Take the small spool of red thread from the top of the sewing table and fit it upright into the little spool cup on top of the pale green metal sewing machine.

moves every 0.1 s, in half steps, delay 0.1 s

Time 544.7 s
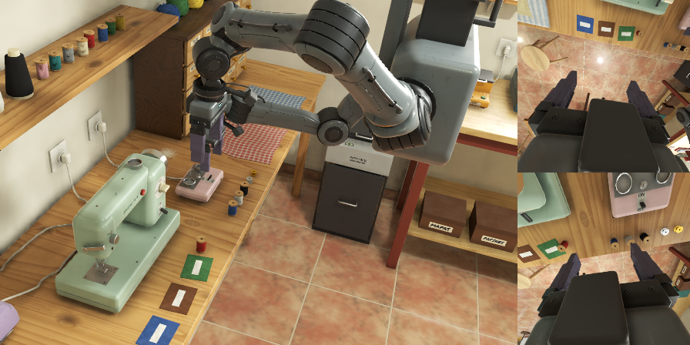C534 R485742609500600500530500595094e575703612 L486667510500600500530500595094e536576456

hold
L500498500
Re500494500 L500494500e500494500
R500502500e503488499 L500488500e500488500
Re503484499 L500484500e500482500
Re504480500 L500478500e500478500
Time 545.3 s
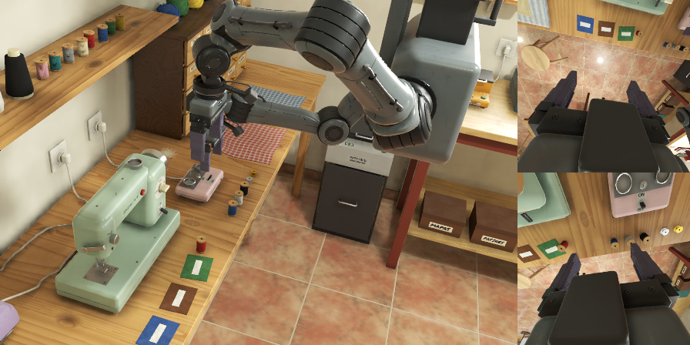C534 R485742609500600500530500595094e575701612 L486666510500600500530500595094e536574456

Re504474500 L500472500e500472500
Re504470500 L500468500e500468500
Re504466500 L500466500e498464499
Re504464502 L500464500e498462499
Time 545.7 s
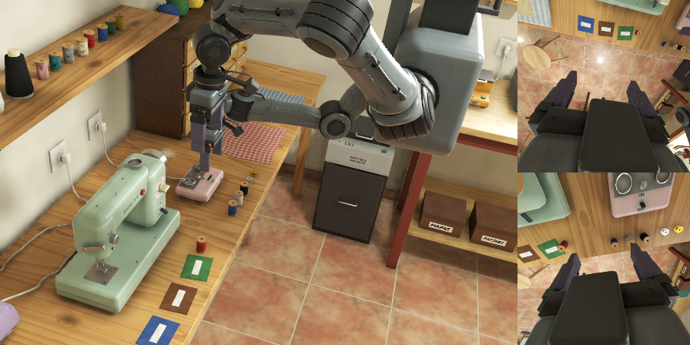C534 R485743609500600500530500595094e576694612 L486659510500600500530500595094e536566456

Re502462501 L500462500e500460500
Re502462501 L500460500e500460500
Re500460500 L500458500e500460500
Re500460500 L500458500e500460500
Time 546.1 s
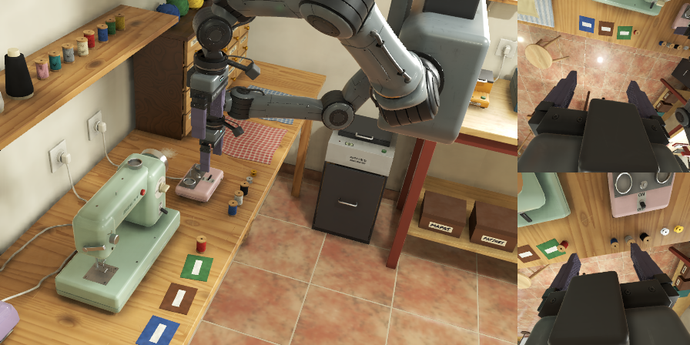C534 R485743609500600500530500595094e576687612 L486651510500600500530500595094e536560456

Re498460499 L500460500e500460500
Re496458498 L500464500e500462500
Re496460498 L500466500e498464499
R500498500e496466500 L500470500e500468500
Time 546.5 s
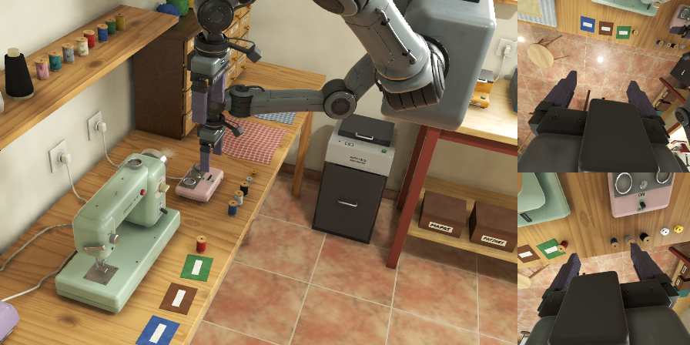C534 R485743609500600500530500595094e575678612 L486642510500600500530500595094e536551456

Re497472501 L500474500e500474500
Re497478501 L500480500e500480500
L500484500e500484500
L500490500e500490500
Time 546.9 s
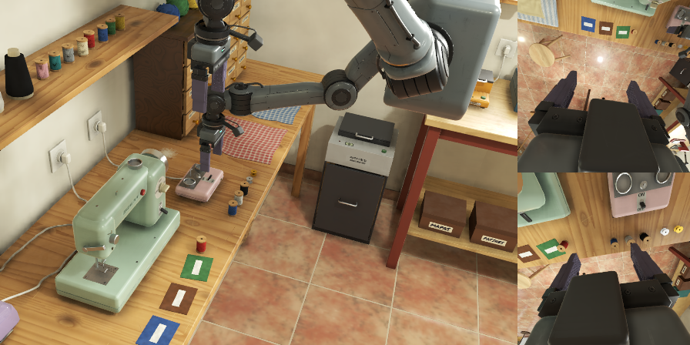C534 R485743610500600500530500595094e575671612 L486636510500600500530500595094e536545456

hold
hold
hold
L500498500
hold
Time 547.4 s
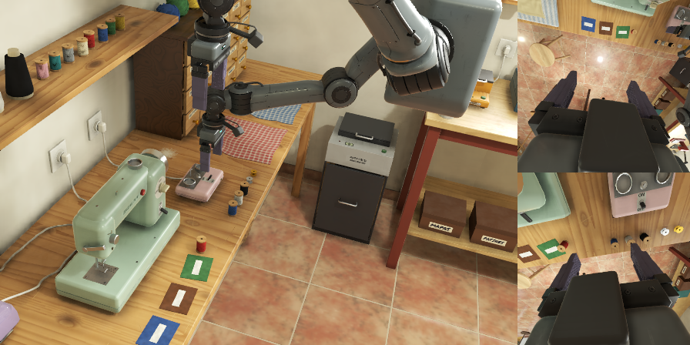C534 R485743609500600500530500595094e574670612 L486635510500600500530500595094e536544456

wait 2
R502498501 B501501500
R505498503 B502502500
R505500503 B502502500
R507502503 B503503500
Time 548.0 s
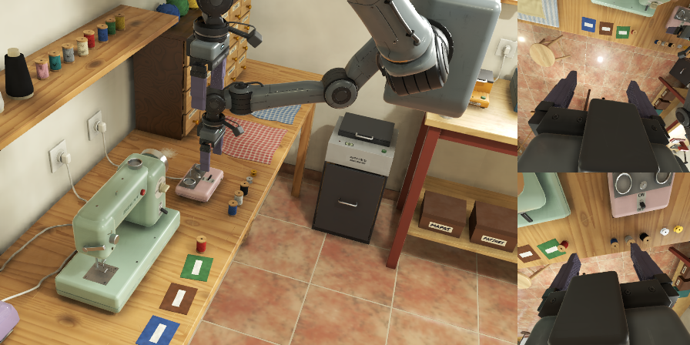C534 R485742609500600500530500595094e575670612 L486635510500600500530500595094e535543456

R509500504 B504503500
R509500504 B504504500
R512500508 B504505500
R514500507 B505505500
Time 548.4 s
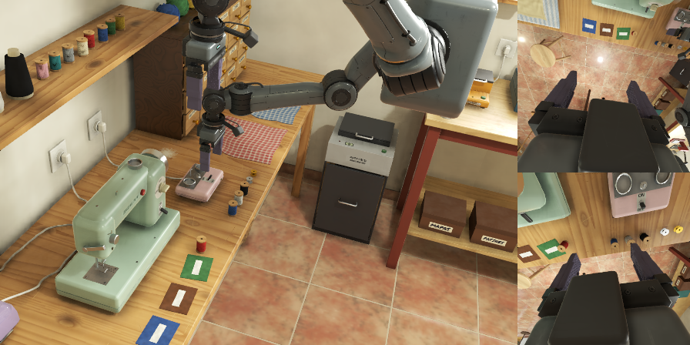C534 R485742610500600500530500595094e575672611 L484635509500600500530500595094e534543455

R514500507 B506506500
R515500510 B507506500
R518500509 B507507500
R520500510 B507507500
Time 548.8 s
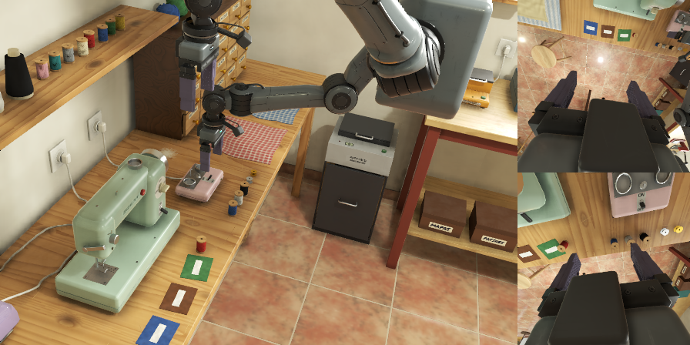C534 R485742610500600500530500595094e575674610 L480635507500600500530500595094e530543453

R520500510 B508508500
R522500510 B509509500
R521500512 B509509500
R523500511 B509509500
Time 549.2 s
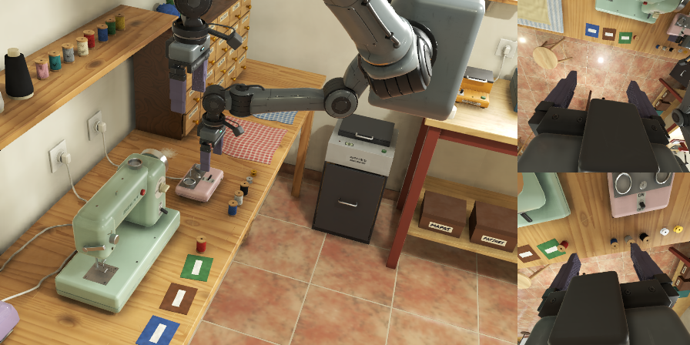C534 R485742610500600500530500595094e576677608 L476635505500600500530500595094e526543451

R525500512 B509509500
R525500512 B510510500
R526500515 B511510500
R526502515 B511511500
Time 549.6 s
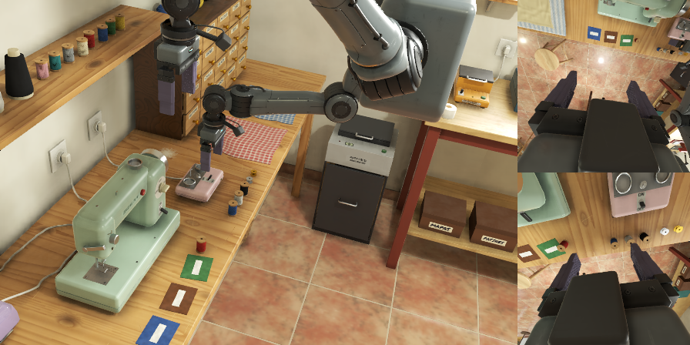C534 R486742610500600500530500595094e576679606 L470635502500600500530500595094e521543448

R526500515 B511511501
R528500511 B511511501
R529500514 B511511500
R530500517 B512512499
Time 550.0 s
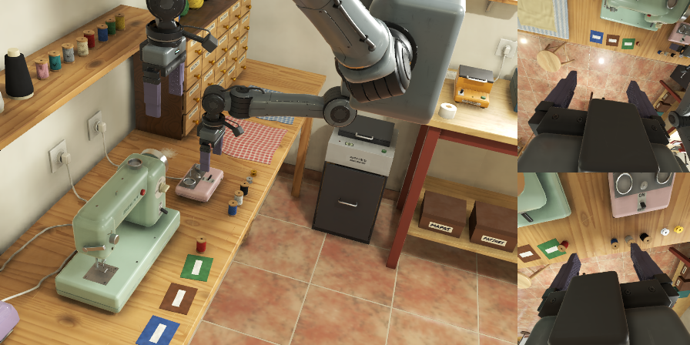C534 R485742609500600500530500596094e576681604 L464635498500600500530500595094e515543445

R530500517 B512512500
R526500515 B512512500
R531502515 B512511500
R531500515 B512511500
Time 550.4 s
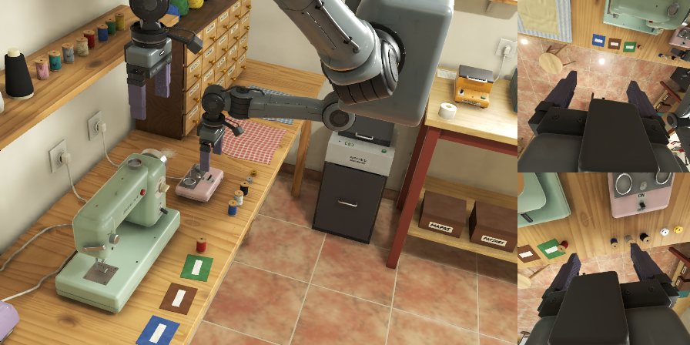C534 R485742610500600500530500596094e575683600 L457635495500600500530500595094e508543442

R530500517 B512512500
R531500515 B512512500
R531500515 B512512500
R530500517 B512512500
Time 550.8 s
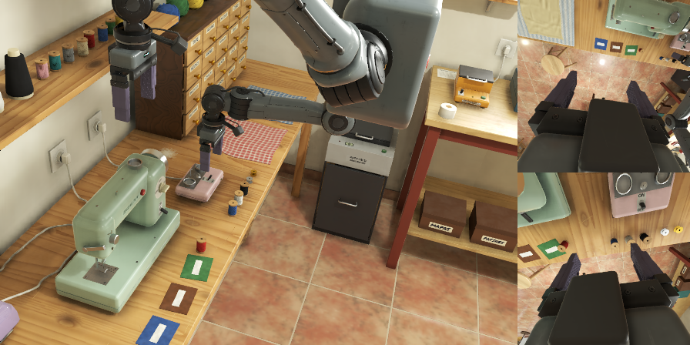C534 R485742610500600500530500596094e575684597 L451635492500600500530500595094e501543438

R529500514 B511512500
R529502514 B511511501
R531502515 B511511501
R526498515 B512511500
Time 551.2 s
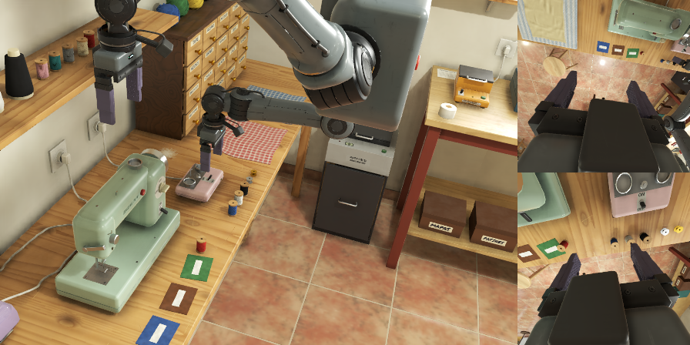C534 R486743610500600500530500596094e574685593 L445635488500600500530500595094e495543435

R527500513 B511511500
R524500514 B511511500
R527502513 B510510500
R523500513 B510510500
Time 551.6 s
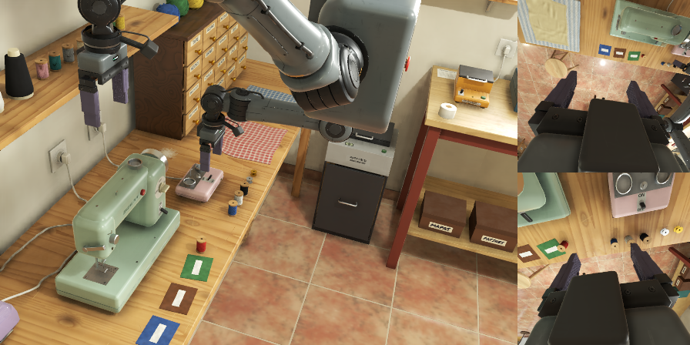C534 R485742610500600500530500596094e573685588 L438635485500600500530500595094e489543431

R525500512 B509509500
R523500511 B509509500
R522500510 B509509500
R520500510 B509508500
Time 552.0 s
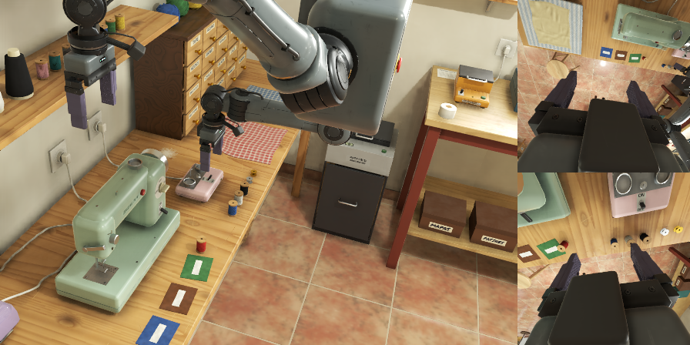C534 R485742610500600500530500596094e572685584 L433635482500600500530500595094e483543429

R519500511 B508507500
R519500511 B507507500
R516500508 B506507500
R514500507 B506506500
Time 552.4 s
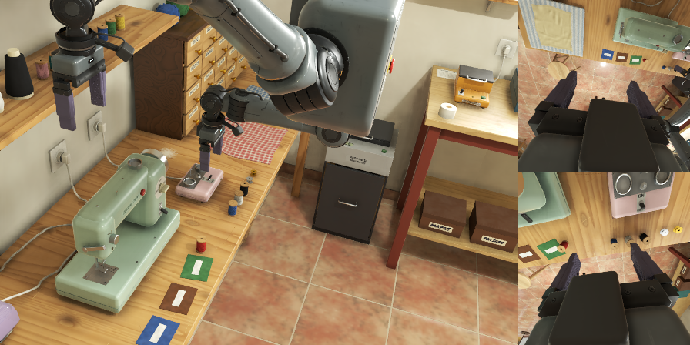C534 R485742610500600500530500596094e571685581 L429635480500600500530500595094e479543427

R514500509 B506506500
R514500509 B505505500
R512500503 B504504500
R511500505 B504504500
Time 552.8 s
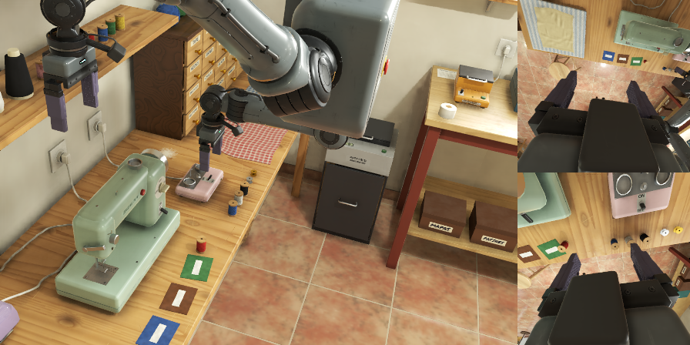C534 R485742610500600500530500596094e570685578 L426635478500600500530500595094e476543425

R506500505 B504503500
R504500502 B503503500
R505500503
R506500501 B501501500
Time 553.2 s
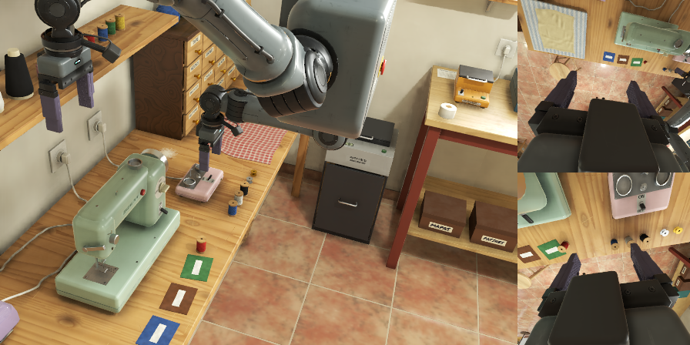C534 R485742610500600500530500596094e569684576 L424635478500600500530500595094e474543424

hold
hold
hold
hold
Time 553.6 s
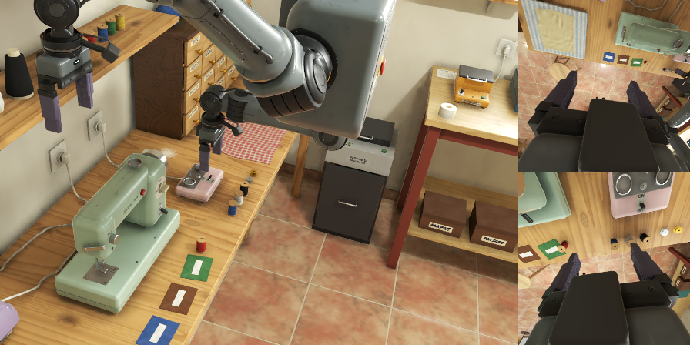C534 R485742610500600500530500596094e569684576 L424635477500600500530500595094e473543424

hold
R501504494
R500510487500500500496
R499518475
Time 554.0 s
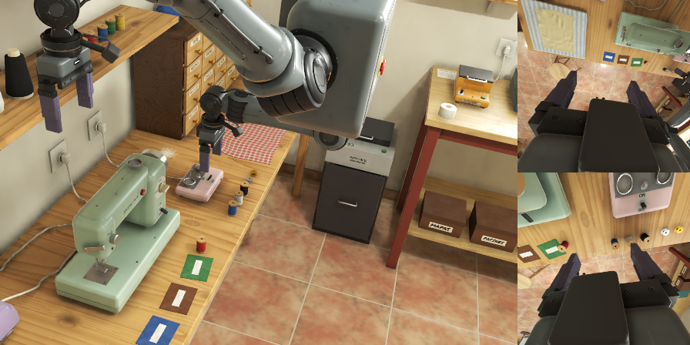C534 R485743609500600500530500596094e569684576 L424635477500600500530500595094e473543424

R499526466500500500493
R499532457
R498536448500500500495
R497540441
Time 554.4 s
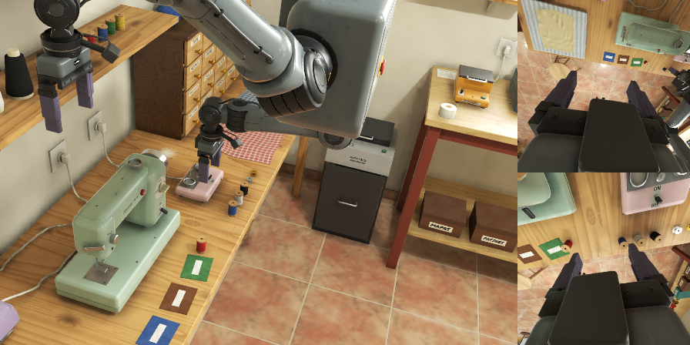C534 R485749600500600501530499596082e571684577 L424635477500600500530500595094e473543424

R498544439500500500496
R497546437
R495546433499500502495
R495546433
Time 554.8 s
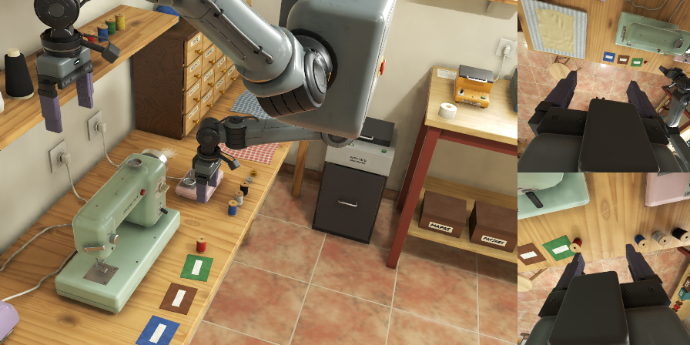C534 R484759586501600501530499595073e573684580 L424635477500600500530500595094e473543424

R496544436500500500496
R497542441
R497538447
R498532454
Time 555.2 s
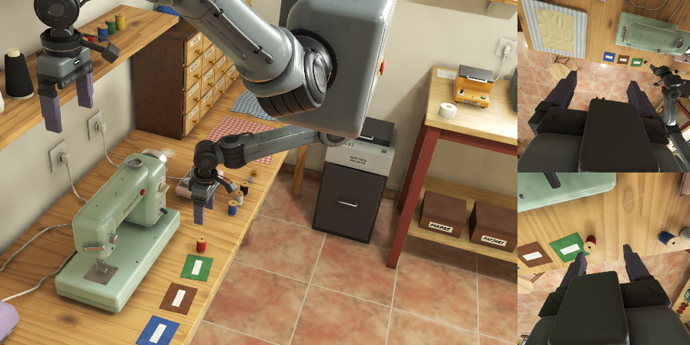C534 R483770571501600501530499595069e568685581 L424635477500600500530500595094e473543424

R499526462499500502497
R498518472
R499512484
R499506493
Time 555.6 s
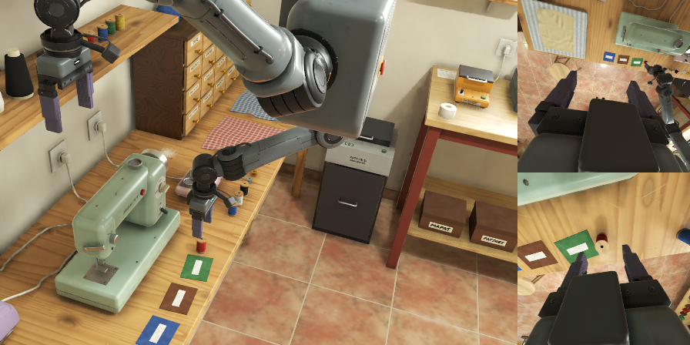C534 R483774565500600501530499595066e566685579 L424635477500600500530500595094e473543424

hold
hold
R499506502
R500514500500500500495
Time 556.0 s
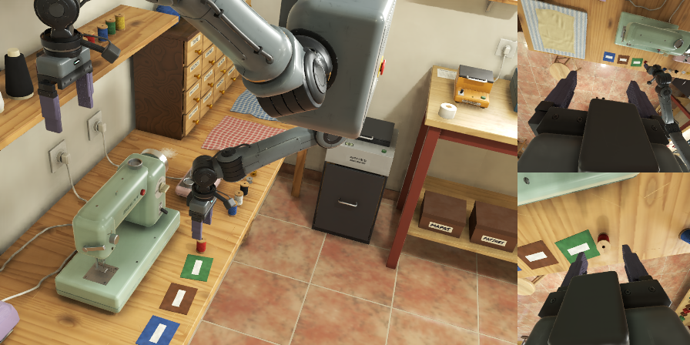C534 R483775565500600501530499595066e566685579 L424635477500600500530500595094e473543424

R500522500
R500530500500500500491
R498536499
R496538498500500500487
